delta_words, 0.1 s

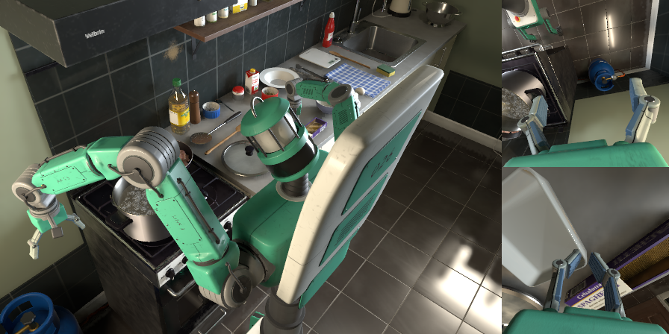R 248 1184 1637, 1 100 0, 100 -1 -9, 15. L -479 920 702, 0 100 0, -65 0 -76, 116. Base. Camera 1215, 3 67 75, 100 -4 0

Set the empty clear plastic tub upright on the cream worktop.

R left 1 down 1 away 1 tipaway 0 close 15 L right 0 tipaway 0 B500500500
